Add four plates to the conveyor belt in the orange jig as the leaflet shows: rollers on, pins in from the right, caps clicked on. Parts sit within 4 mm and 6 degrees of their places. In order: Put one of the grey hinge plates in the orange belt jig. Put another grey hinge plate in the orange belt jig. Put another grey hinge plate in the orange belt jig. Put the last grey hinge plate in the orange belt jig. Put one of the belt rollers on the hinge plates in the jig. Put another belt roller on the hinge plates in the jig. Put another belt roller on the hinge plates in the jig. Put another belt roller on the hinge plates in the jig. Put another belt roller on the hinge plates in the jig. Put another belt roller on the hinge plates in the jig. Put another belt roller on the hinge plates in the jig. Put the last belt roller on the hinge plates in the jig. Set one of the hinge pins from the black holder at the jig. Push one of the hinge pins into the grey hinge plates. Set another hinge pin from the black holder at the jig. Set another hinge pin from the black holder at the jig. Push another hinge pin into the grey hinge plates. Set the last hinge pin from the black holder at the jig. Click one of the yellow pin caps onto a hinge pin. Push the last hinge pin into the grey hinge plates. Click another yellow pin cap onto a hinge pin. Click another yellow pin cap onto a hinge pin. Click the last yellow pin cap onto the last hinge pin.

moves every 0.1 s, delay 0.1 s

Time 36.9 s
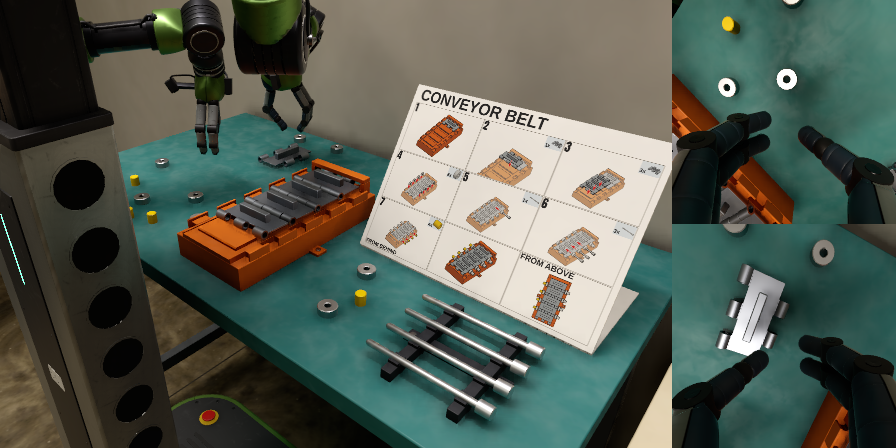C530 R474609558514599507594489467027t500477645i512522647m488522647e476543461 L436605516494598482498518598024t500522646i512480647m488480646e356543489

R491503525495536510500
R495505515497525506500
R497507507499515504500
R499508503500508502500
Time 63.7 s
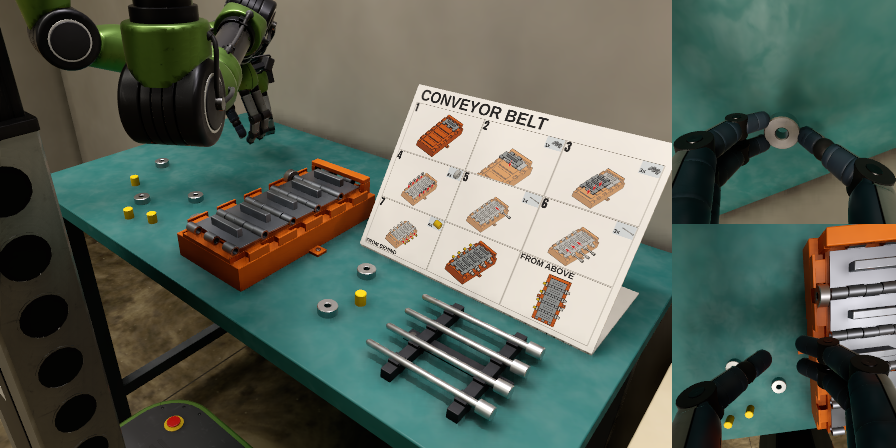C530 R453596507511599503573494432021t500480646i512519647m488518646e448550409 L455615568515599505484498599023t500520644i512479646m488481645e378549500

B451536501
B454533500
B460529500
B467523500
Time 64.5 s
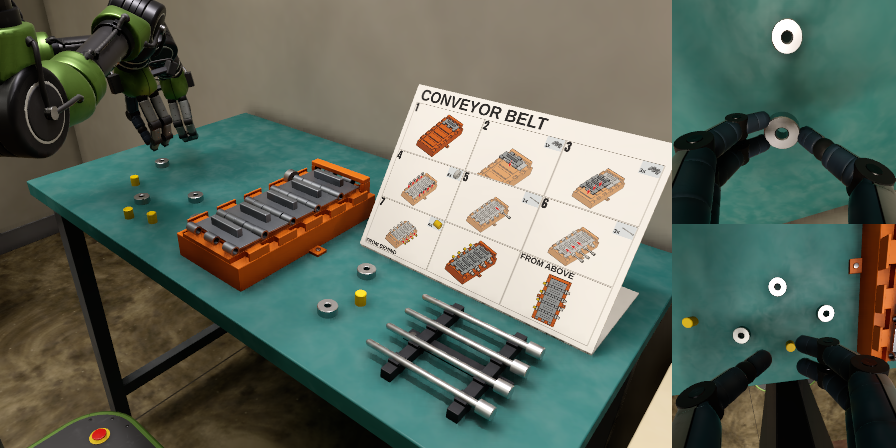C530 R412596499512599503573494432021t500480646i512519647m488518646e408550401 L414614559516599505483498599023t500520644i512479646m488481645e339549491

hold
hold
hold
hold
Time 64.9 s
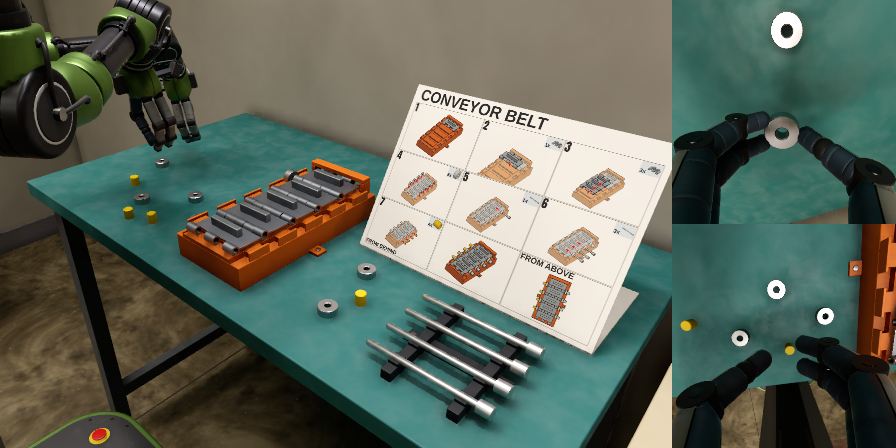C530 R415597500511599503573494432021t500480646i512519647m488518646e408550401 L416615560515599504484498599023t500520644i512479646m488481645e339549492

R498499499 L502497493499502496500
L509495487498505491500
L518491472496510483500
R502500500 L524487458495515475500
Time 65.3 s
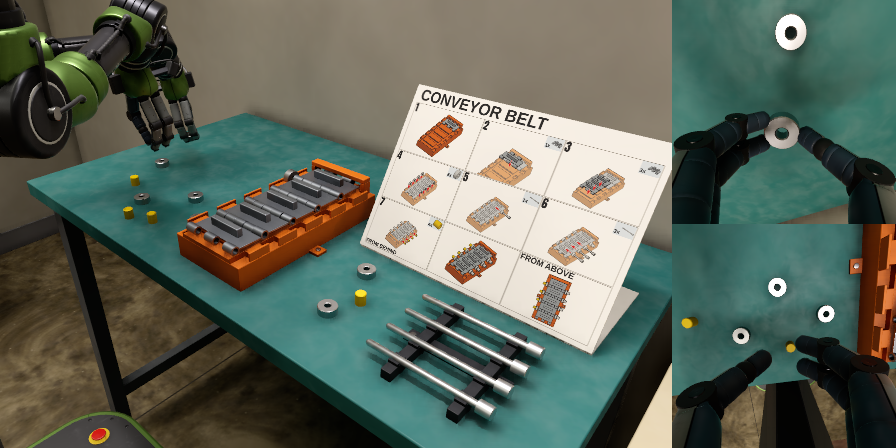C530 R413596499511599503573494432021t500480646i512519647m488518646e408550401 L416614559517598504485499599023t500520644i512479646m488481645e338550491

R506497499501498503500 L529482447493519467500
R515493500503495506500 L530479441493521463500
R533489503505490512500 L530479442493519463500
R551485508508485518500t500499500i500501500m500502500 L528481447494517466500
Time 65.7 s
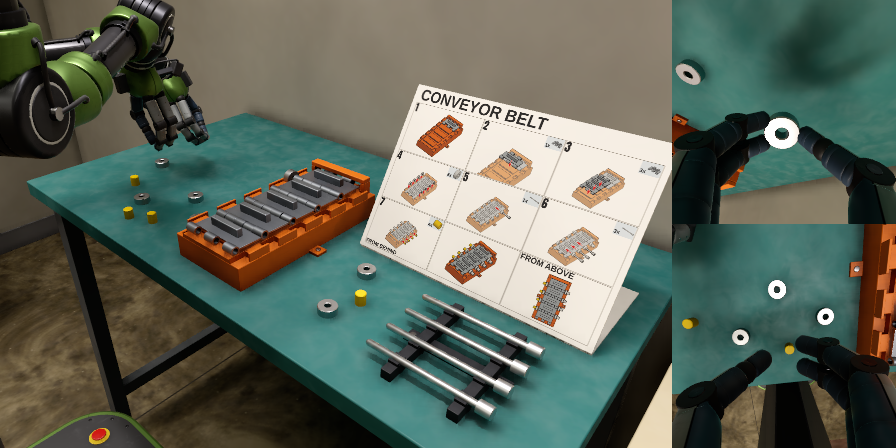C530 R416596499508600504575497434021t500480646i512519647m488518646e408550402 L426610543547588490506508600023t500520644i512479646m488481645e327550483

R564484518512481523500 L524485457495513473500
R569486529515478526500t500498500i500502500m500502500 L518489468496509479500
R561495539516479526500 L513492477497506485500
R547505544515481524500t500498500i500502500m500502500 L508494483498504489500
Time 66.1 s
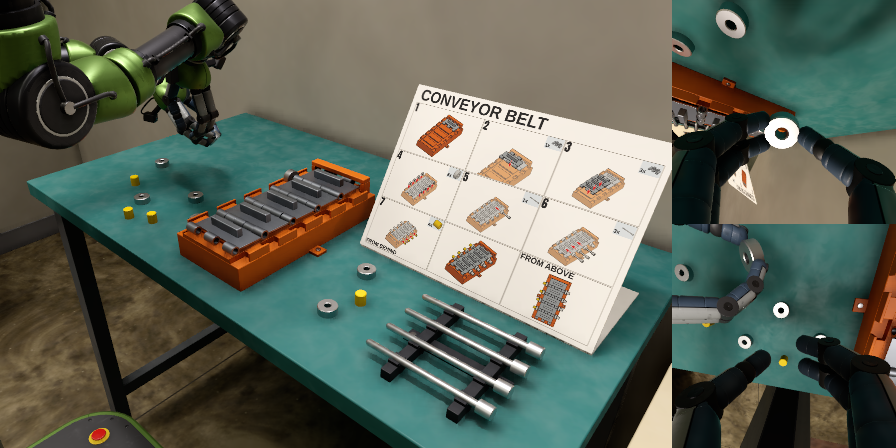C530 R433591504483598514584522450024t500479646i512520647m488520646e413550415 L434604528570568476525509597023t500520644i512479646m488481645e320550478

R526512538512485519500 L506495487499503493500
R510515528509489513500 L503497490499502495500
R499516516505494507500 L502498493
R494514508 L500498495500501497500
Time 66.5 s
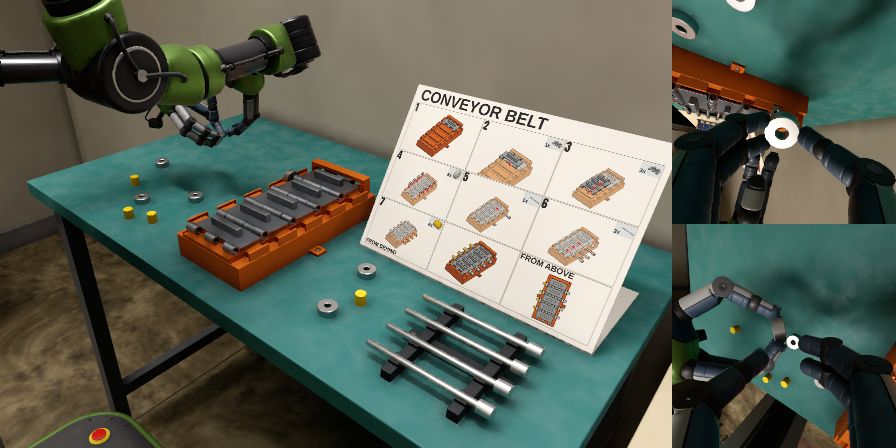C530 R444594518457588522583548472027t500477646i512521647m488522647e428545433 L437602523575560472529508595023t500520644i512479646m488481645e318550478

R493511504
R494508502
R496506501
hold
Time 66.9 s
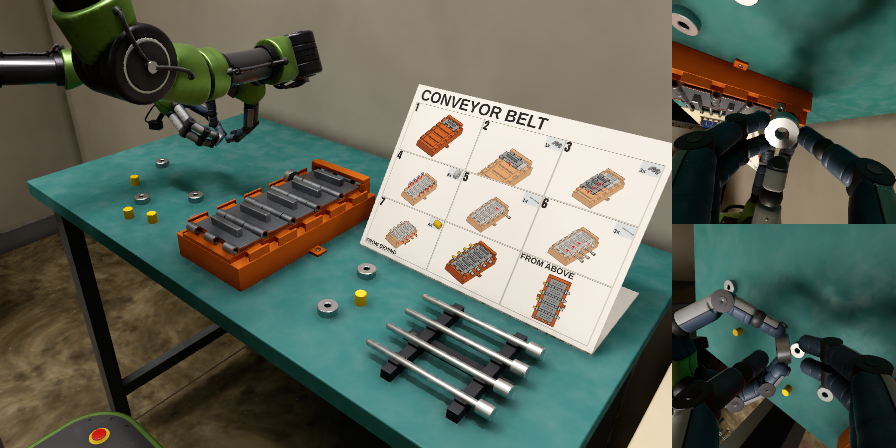C530 R442598520454586523582551475027t500477646i512521647m488522647e430544436 L437602522576558471530507595023t500520644i512479646m488481645e318550477

hold
hold
hold
R497502499
R495505498t500504500i500495500m500496500
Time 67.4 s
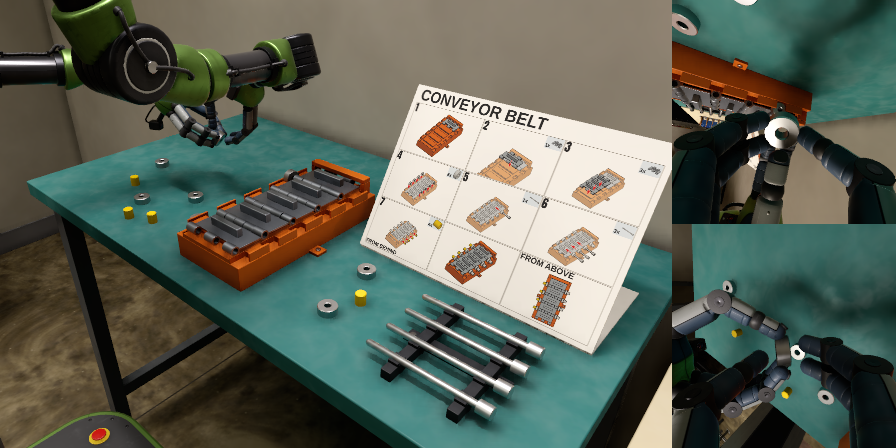C530 R442599520455586523583550474027t500477646i512521647m488522647e430544436 L437602522576558471530507595023t500520644i512479646m488481645e318550477

R495505499t500510500m500489500
R496504499t500505500i500495500
Rt500505500i500494500m500495500
Rt500504500i500495500m500497500
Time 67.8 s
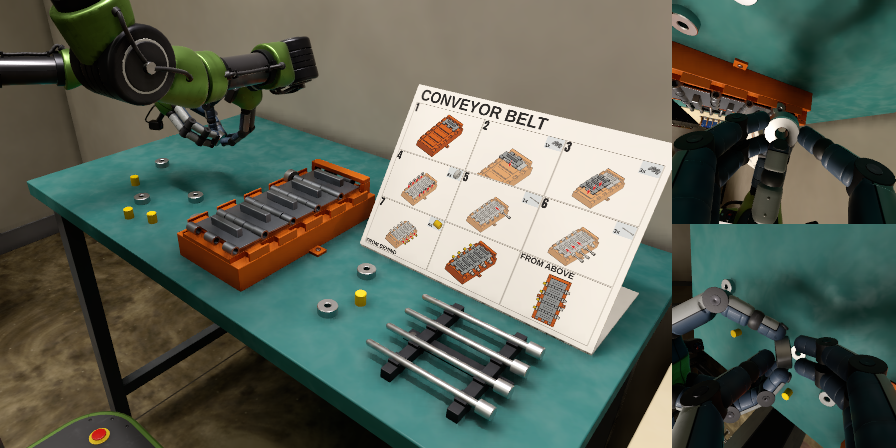C530 R441601520455586523583550474015t500484646i512517647m488515647e429545436 L437602522576558471530507595023t500520644i512479646m488481645e318550477

Rt500503499i500498499m500498499 L500499499
Rt500507497i500496498m500493498
Rt500512494i500492496m500489495
Rt500513494i500491496m500488495
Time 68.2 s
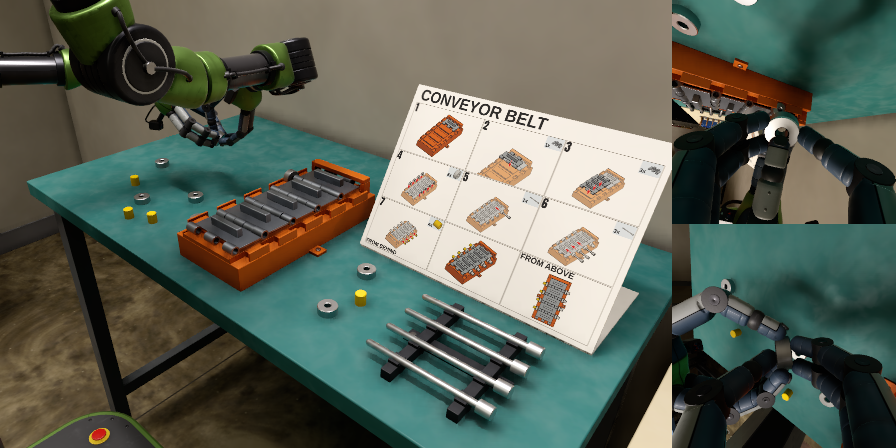C530 R441601520455586523583550474011t500486645i512514646m488513647e429545436 L437602522576558471530507595023t500520644i512479646m488481645e318550477

Ri500490496m500488495
hold
Lt500495498i500506498m500504499
L499499500t500500501i500501500m500501500
Lt500502500i500498500m500498500
L498499500t500503500i500497500m500497500
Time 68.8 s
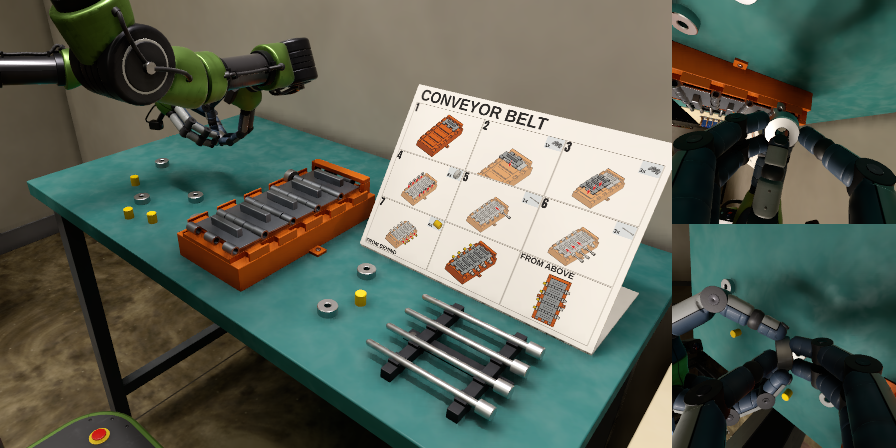C530 R441601520455586523583550474009t500487644i512513646m488513646e429545436 L437602522576558471530507595025t500521645i512478646m488480646e318550477

R501496498 L495496501t500503500i500496500m500496500
R504489497 L490492502t500508500i500492500m500491500
R510488491497503495500 L482489507501501503500t500508500
R518493482490508486500 L474489513504502508500t500507500
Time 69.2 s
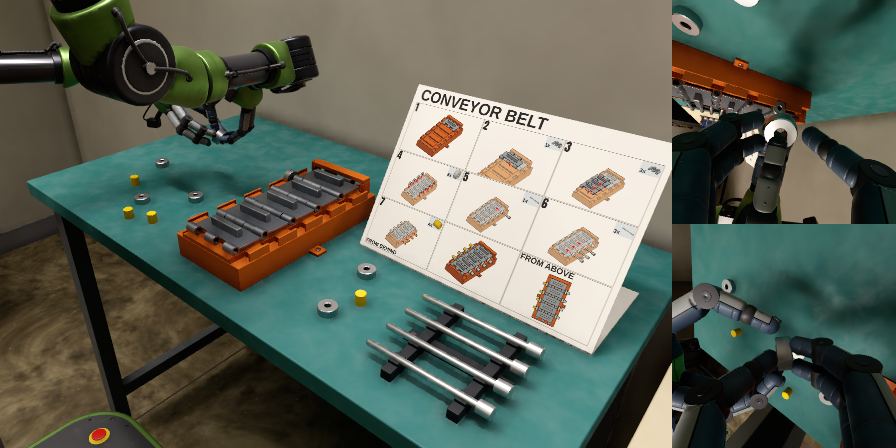C530 R442599520455586523583550474009t500487644i512513646m488513646e429545435 L435601523576558471530507595036t500527645i512473646m488474646e317550477

R528501470482514476500 L465495523508504517500m500497500
R538509460477519469500 L456507533512506526500m500498501
R543514454475521465500 L450517542514507533500t500501501
R542517452475521465500 L446524546516508537500
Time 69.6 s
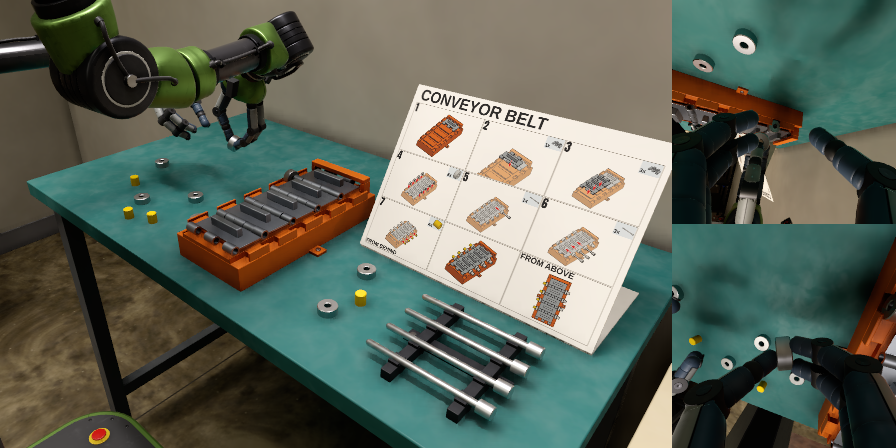C530 R451601510481598510586521454009t500487644i512513646m488513646e425547430 L424601531562574474534505594045t500532645i512469646m488469646e316549475

R535516459478519468500 L445526548516508538500
R526515469482516474500 L445527547515508538500
R516514481488511481500 L451525542514507535500t500501500i500499500m500499500
R508514490 L460522534512507531500
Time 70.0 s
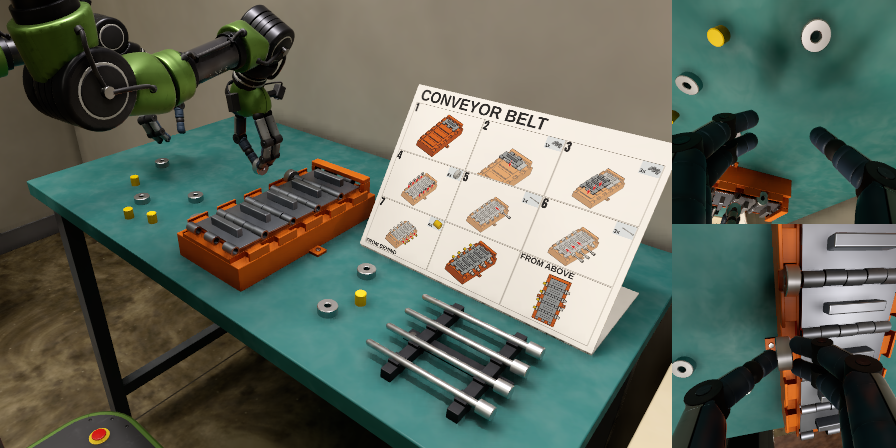C530 R463607497514598486575481437009t500487644i512513646m488513646e419549423 L406610547525596485540504591046t500532646i512469646m488469647e322550478

R503513496 L472518524509506524500
R501511499 L484516514506504516500
R500508499 L492513506504502509500
R500505499 L497510502
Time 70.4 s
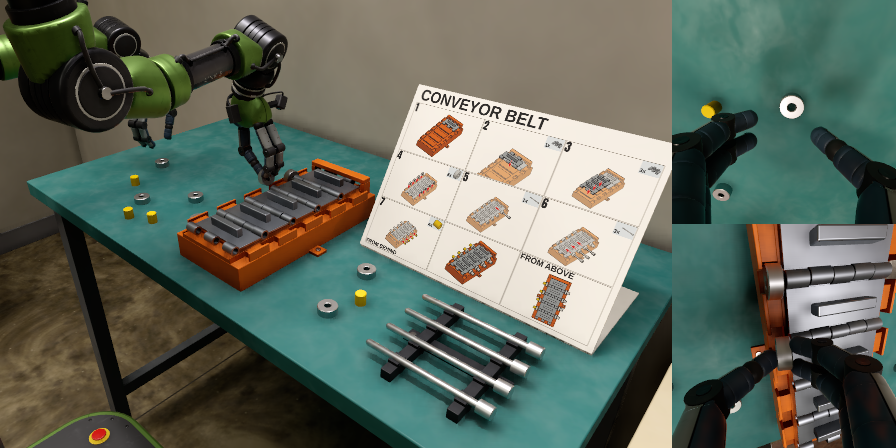C530 R465611495520596482572473435009t500487644i512513646m488513646e418549423 L397616555499600494545506589048t500533646i512468646m488468647e327550483

L499507500
L500505499
L500503499
hold
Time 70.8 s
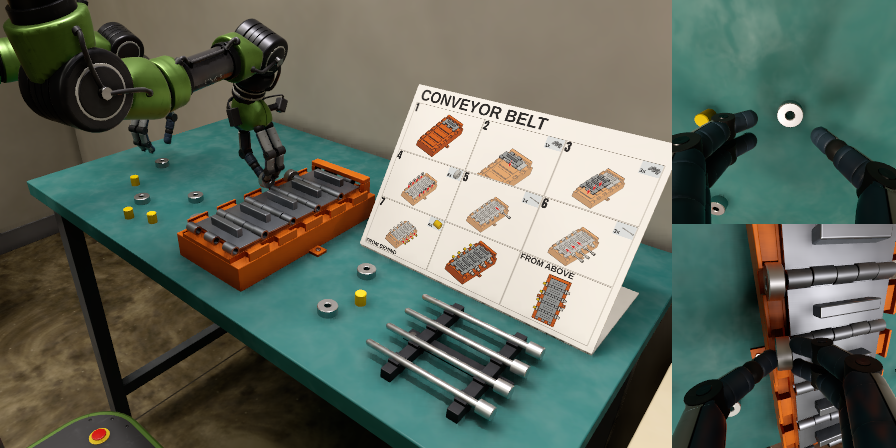C530 R465612495520596482572473435009t500487644i512513646m488513646e418549423 L396619555497600495545506589048t500533646i512468646m488468647e328550484

hold
Rt500511496i500491497m500487495
hold
hold
R500500500
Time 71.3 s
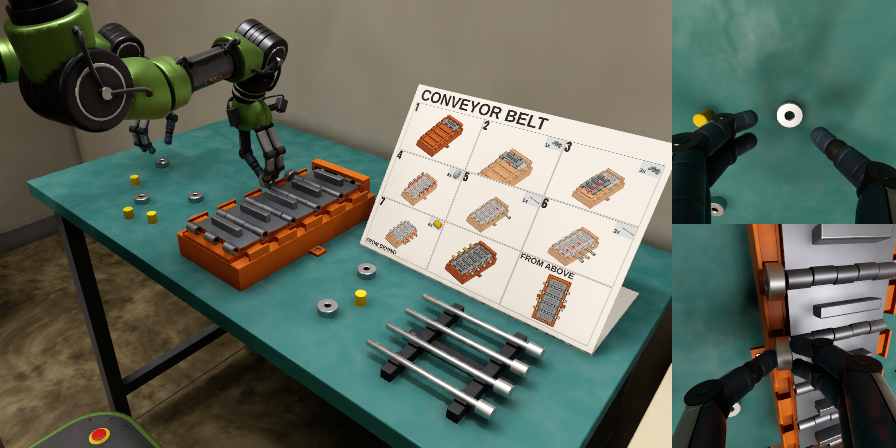C530 R465612495520596482572473435009t500487645i512513646m488512646e418549423 L396619555497600495545506589048t500533646i512468646m488468647e328550484

R500501500501500501500
R501503500
R501503499
R500503500501500501500
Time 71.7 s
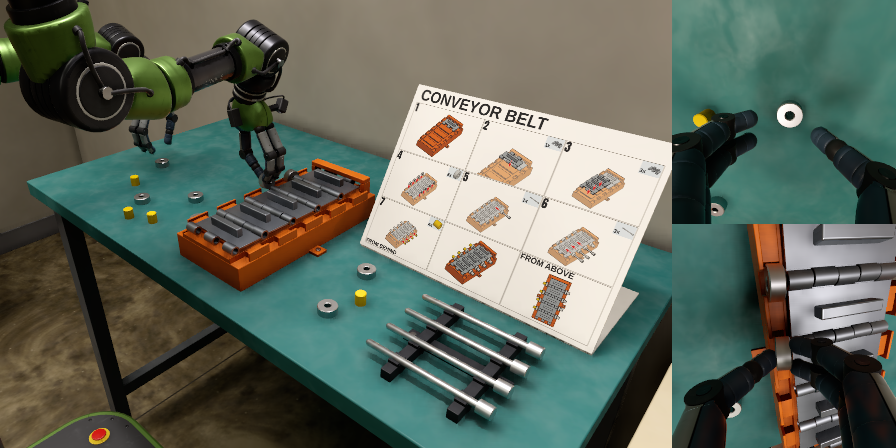C530 R465612496519597483572474435009t500486645i512513646m488512646e419549423 L396619555497600495545506589048t500533646i512468646m488468647e328550484

R498502501501500502500
R498502501503500503500
R499502500505500506500
R501503498507500507500
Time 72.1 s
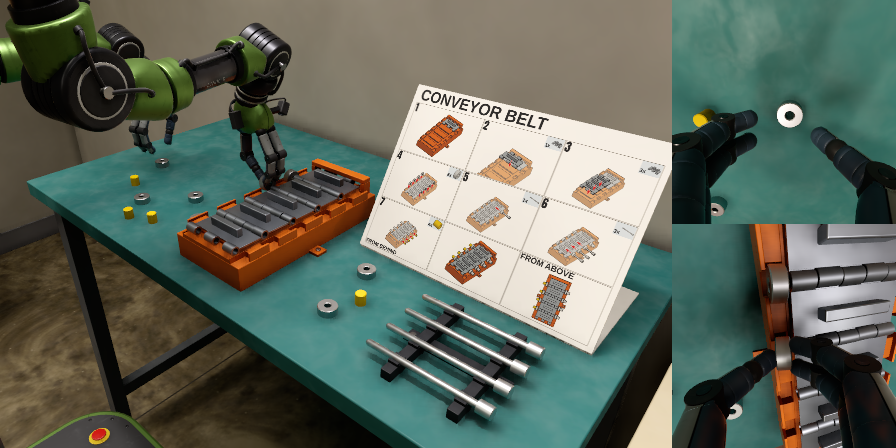C530 R465613496517597484572476435009t500486645i512513646m488512646e419549423 L396619555497600495545506589048t500533646i512468646m488468647e328550484

R502505497508500509500
R502505497507500508500
hold
R500500499
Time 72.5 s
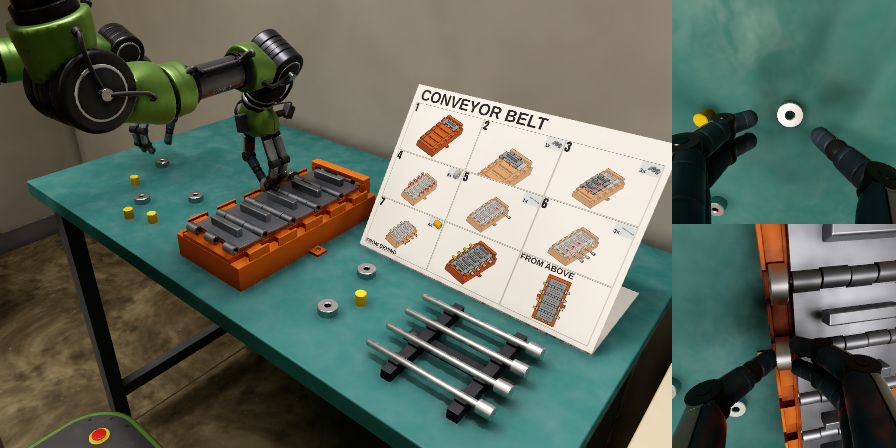C530 R466615495509599491574488434009t500487645i512513646m488512646e420549422 L397619555497600495545506589048t500533646i512468646m488468647e328550484

hold
hold
Rt500509496i500494498m500491496 L500506501
R499499500t500503499i500498499m500497499 L500512502
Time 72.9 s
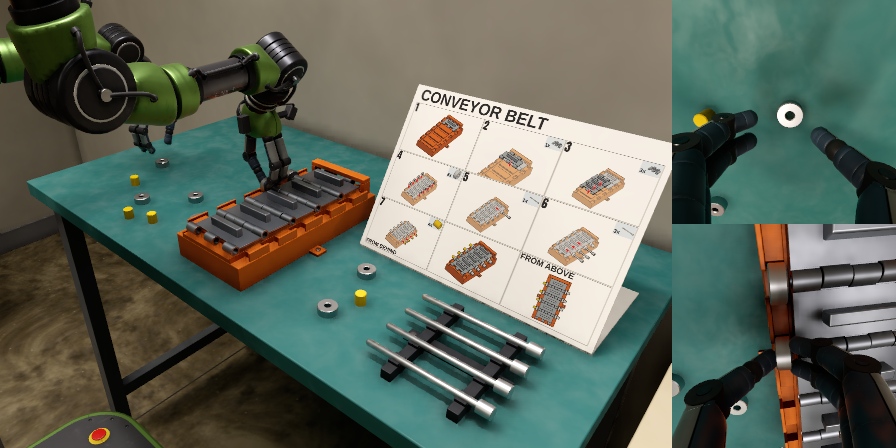C530 R466615495507600493574490433009t500487645i512513646m488512646e420549422 L396619555497600495545506589048t500533646i512468646m488468647e328550484

Rt500499500i500501500m500501500 L500519503
R500498500t500498500i500502500m500502500 L500523503
R500494500t500497500i500503500m500503500 L500521502500501500500
R500490499t500496500i500504500m500504500 L499517501
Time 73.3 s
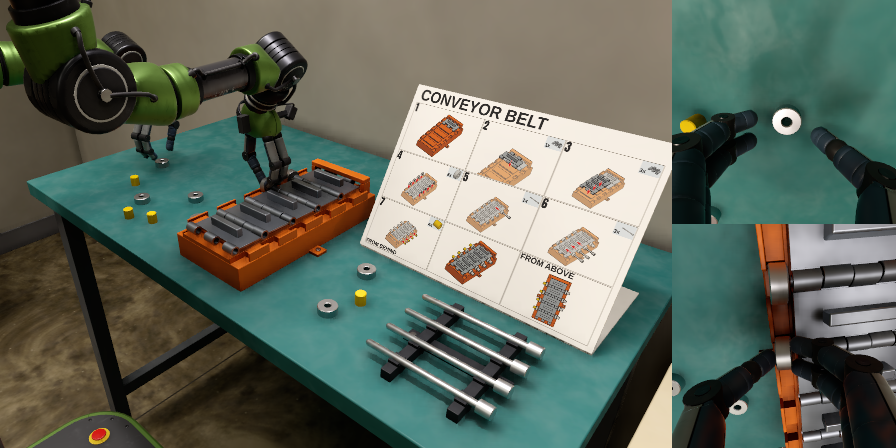C530 R466615495507600493574491433012t500485645i512514646m488513646e420549422 L397624556497600495545506589048t500533646i512468646m488468647e329550485

R500486499t500497500i500503500 L499512500
R499484498m500503500 L499509499t500495500i500504500m500504500
R499485499t500499500i500501500 L499506499t500488500i500512500m500512500
R499487499t500499500m500502500 Lt500488500m500512500
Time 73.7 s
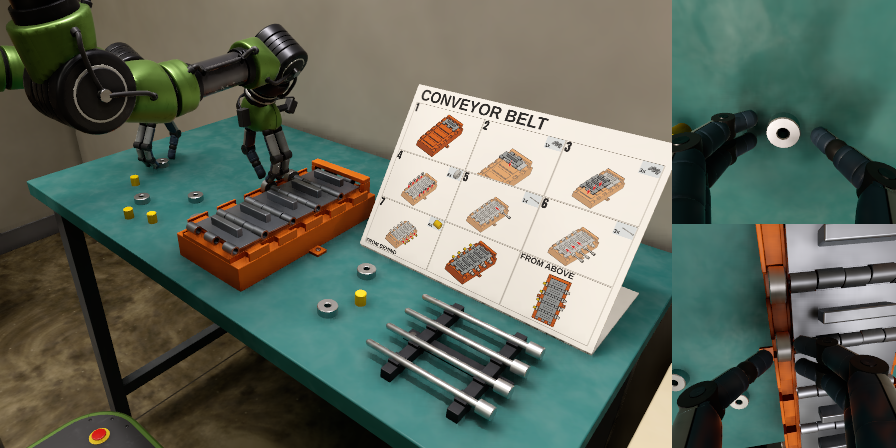C530 R466611495507600494574491433019t500481645i512518646m488517646e420549422 L397629556497600495545506589047t500533646i512469646m488468647e330550486

R499491499i500501500 L499502499t500498500i500501500m500501500
R499493499 Lt500494498i500503499m500504499
Lt500490497i500507498m500508498
R500497500 Lt500484495i500512497m500513496
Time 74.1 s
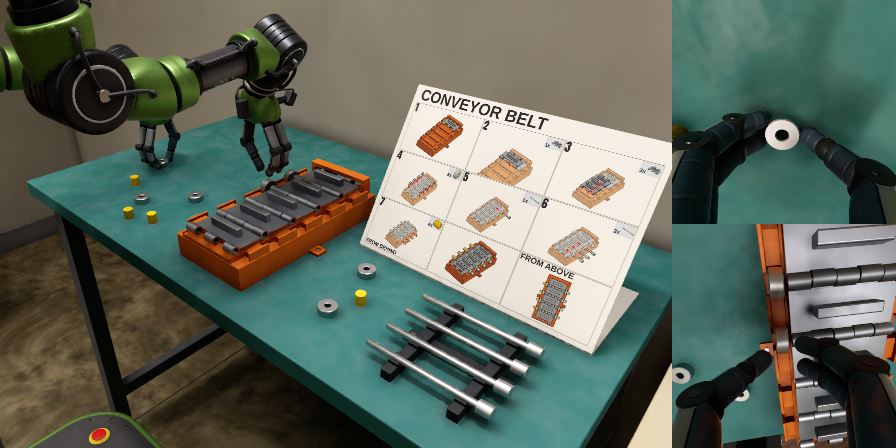C530 R466608495507600493574491433021t500480645i512518646m488519646e420549422 L397630556497600495546505589030t500523645i512476646m488476647e330550486

Lt500487496
hold
Lm500511497
R499499499
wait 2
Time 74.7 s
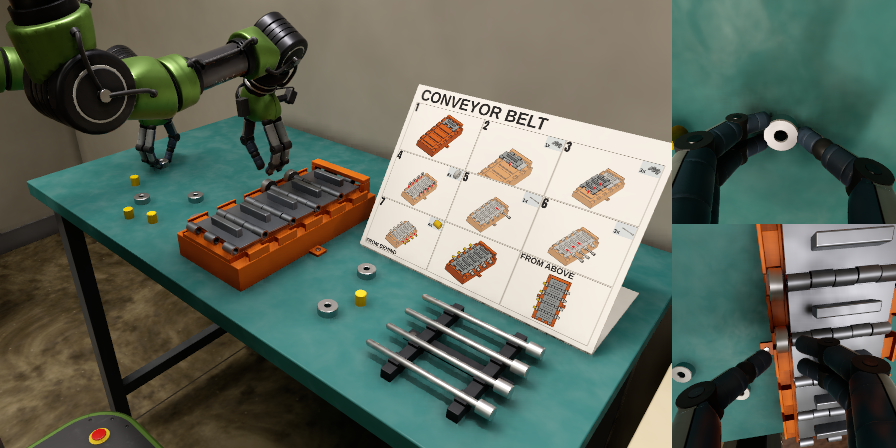C530 R466607495507600493574491433022t500480645i512519646m488519646e420549422 L397630556497600495546506589023t500520644i512480646m488479646e330550486

L499493499
L500485499499499499500
L504475495497499495500
L509469488494498490500
L520467474489497482500
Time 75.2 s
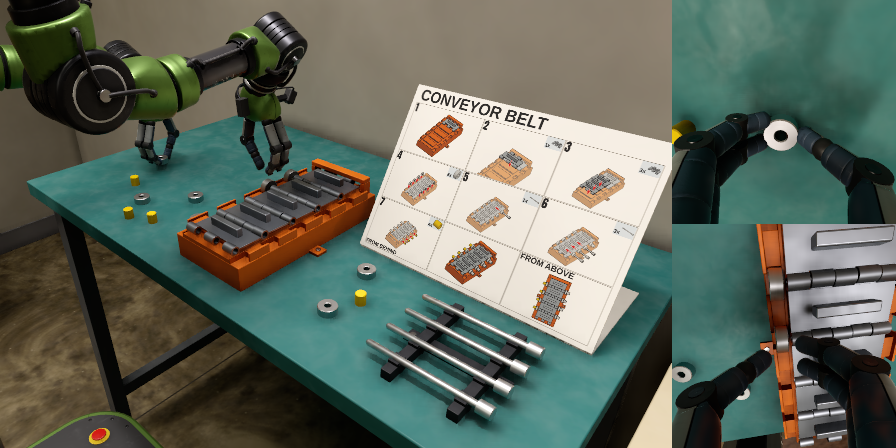C530 R466607495507600493574491433022t500480645i512519646m488519646e420549422 L397627556499600494545506589023t500520644i512480646m488479646e329550485

R499499500 L530467461484496475500
R494497503502499503500 L539468451481496470500
R487494508505498507500 L544469448480496469500
R474490516510495514500 L544472449481496470500
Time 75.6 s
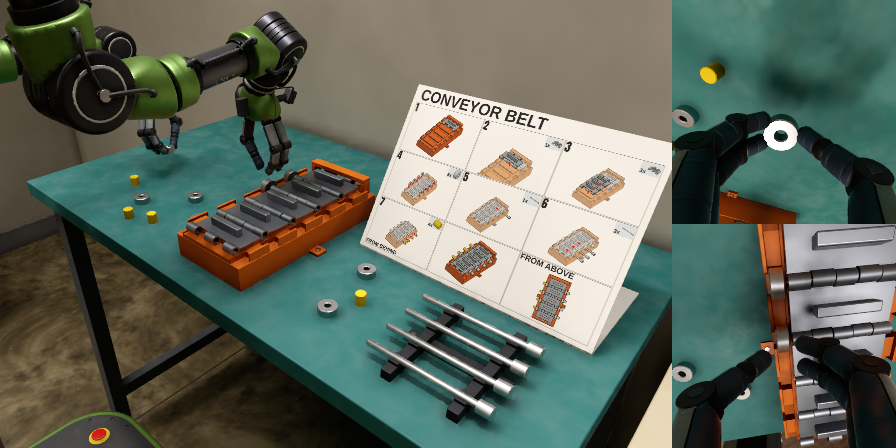C530 R466607496506600494574491433022t500480645i512519646m488519646e420549422 L406617545522595480543509590023t500520644i512480646m488479646e325550481

R461485525514493521500t500498500i500502500m500501500 L539475453482497473500
R450481532518491527500 L531479462485497478500
R445479536521490530500t500498500m500502500 L524483470488498483500
R444480536522490531500 L517488479491498488500
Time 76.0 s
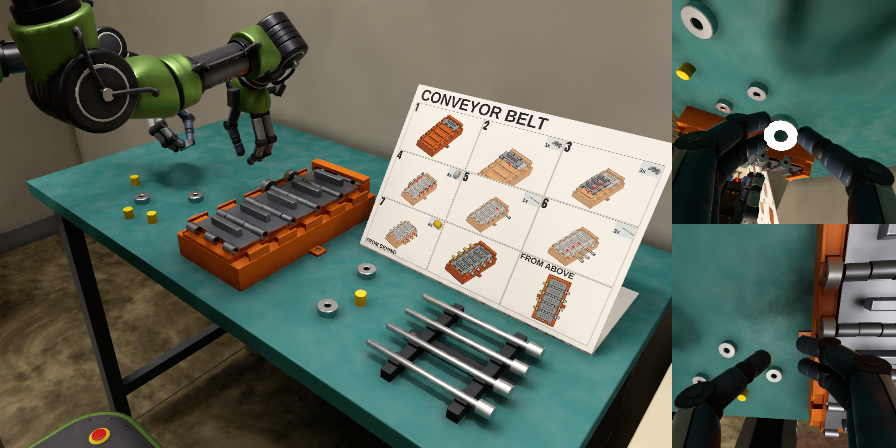C530 R454603503486599507578515439024t500479645i512520646m488520646e420549423 L419608529550579464543514589023t500520644i512480646m488479646e320550477

R448483534521491530500t500499500i500502500m500502500 L511491484494499491500
R458491526516493525500t500499500 L507494489496499494500
R469499518512495518500 L505496492
R480506511 L504497494498500497500
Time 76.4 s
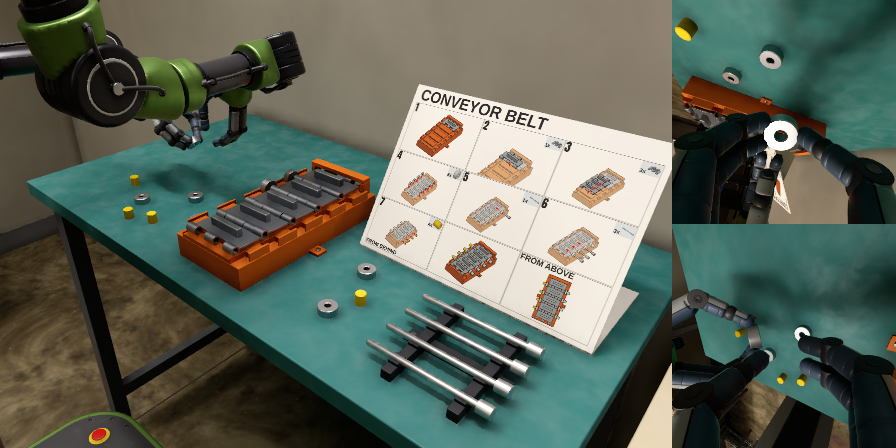C530 R437597515455586525573552455027t500478645i512521646m488521646e422548426 L424605524559569459543516589023t500520644i512480646m488479646e319550476

R486509506504499505500 L502498495
R491508504
R494506502
R496504501
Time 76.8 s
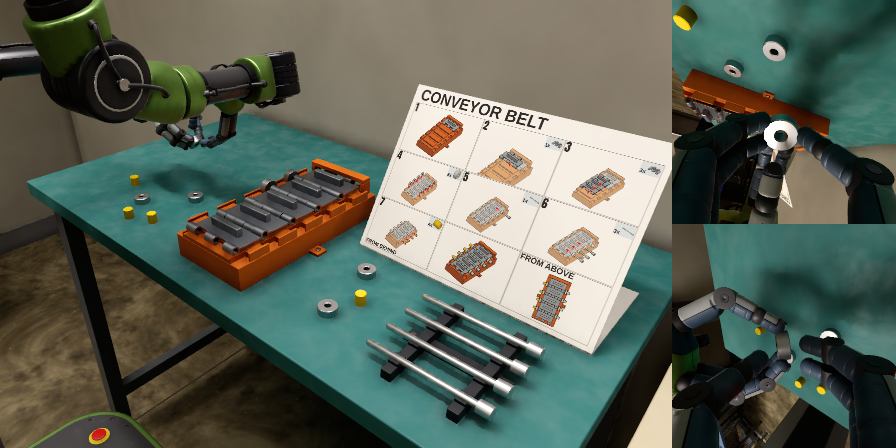C530 R431600518446580529569561460028t500477645i512522646m488522646e423548428 L425604522561567457544516588023t500520644i512480646m488479646e318550476

R497503500
hold
hold
hold
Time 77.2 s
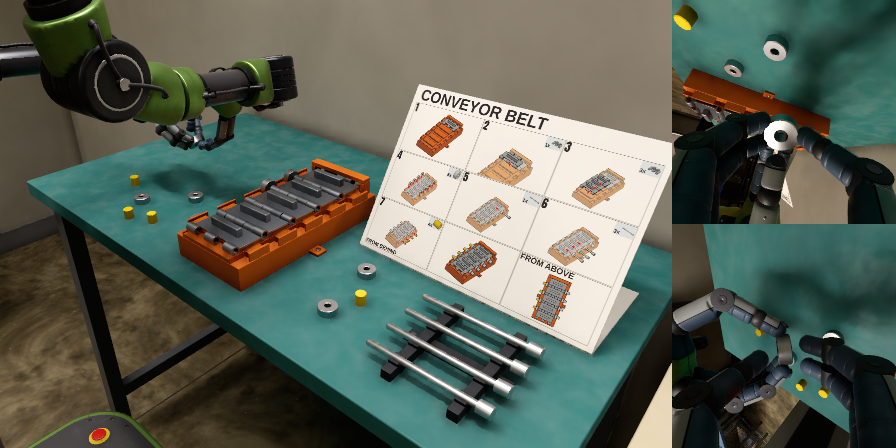C530 R430601519446579529568561460028t500477645i512522646m488522646e423548428 L425604522561567457544516588023t500520644i512480646m488479646e318550476

hold
R497502500
R494504501t500504500i500497500m500496500
R494504501t500510500i500489500m500489500
R495503501t500504499i500498500m500498500
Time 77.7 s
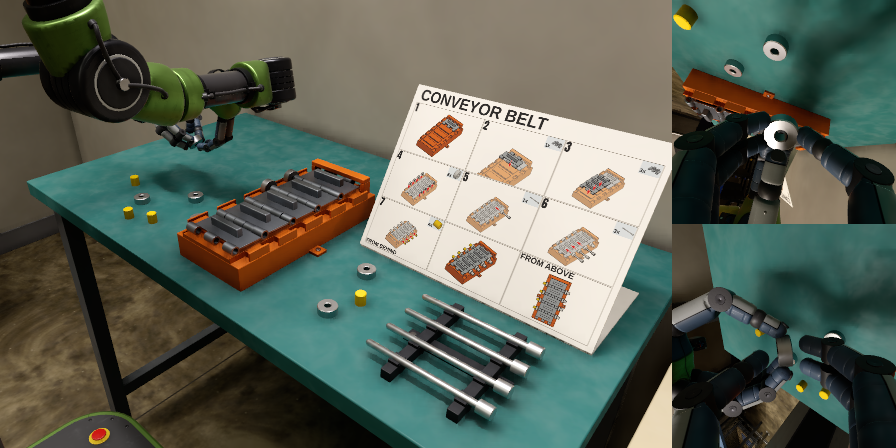C530 R429602519446579529568561460025t500479645i512521646m488520646e423548428 L425604522561567457544516588023t500520644i512480646m488479646e318550476

Rt500502500i500499500m500498500
Rt500504500i500495500
Rt500504500i500496500
Rt500504500i500495500
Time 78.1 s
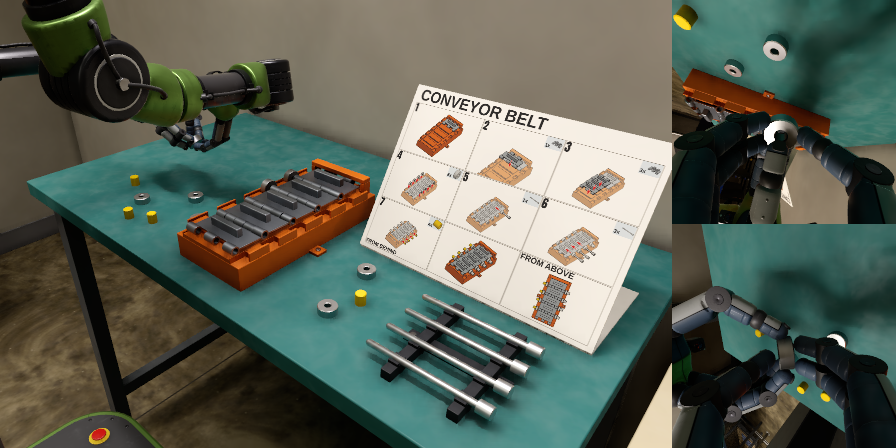C530 R429603519446579529568561460015t500485645i512516647m488517646e422548428 L425604522561567457544516588023t500520644i512480646m488479646e318550476

Rt500502499i500498499m500497499
Rt500506497i500494498m500493498
Rt500511495i500490496m500490497
Rt500511495i500490496m500491497
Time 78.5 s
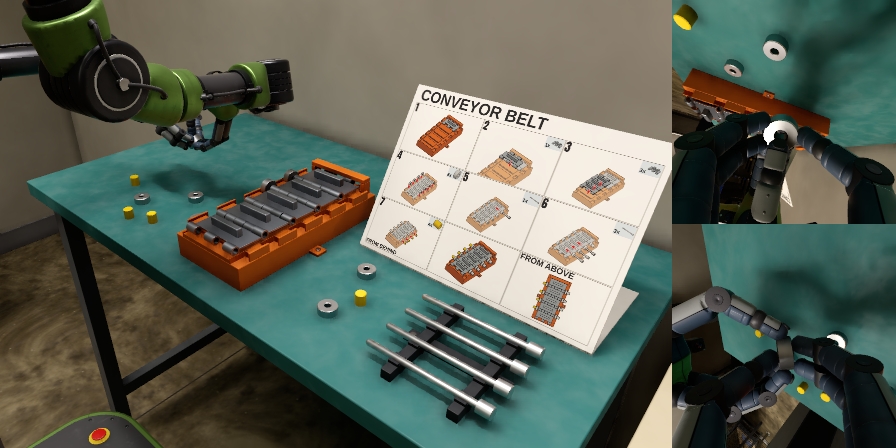C530 R429603519446579529568561460011t500488645i512515647m488515646e422548428 L425604522561567457544516588023t500520644i512480646m488479646e318550476

Rt500511495i500489496m500490497 Lt500494498i500505499m500506498
Lt500501500i500501500m500501500
R500499499 L499499499t500502500i500498500m500498500
Lt500503500i500497500m500497500
R502496498 L497497501t500503500i500496500m500496500
R506489496 L493492503t500508500i500492500m500492500
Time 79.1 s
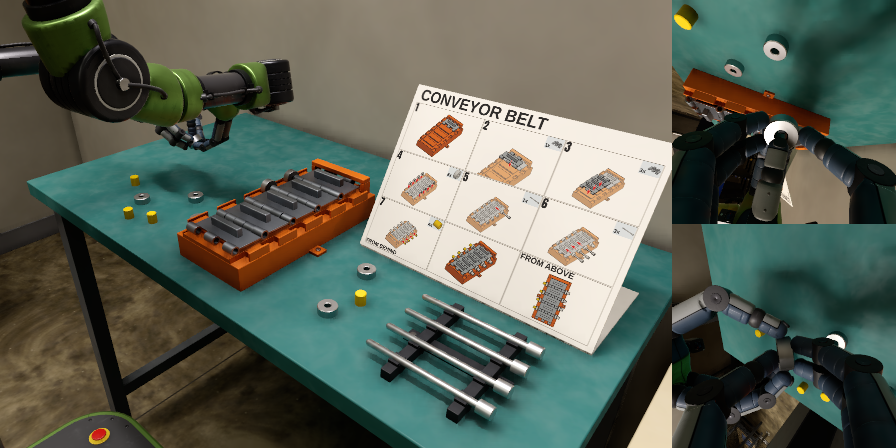C530 R429603519446579529568561460009t500488644i512514646m488514646e423548428 L425604522561567457544516588028t500522645i512478646m488477647e318550476

R515486489496502493500 L491489505502501501500t500508501
R527487477489504483500 L490489505504504504500t500507501
R536493462482507473500 L494496499510510509500
R539502447476509466500 L500507490518518516500i500498500
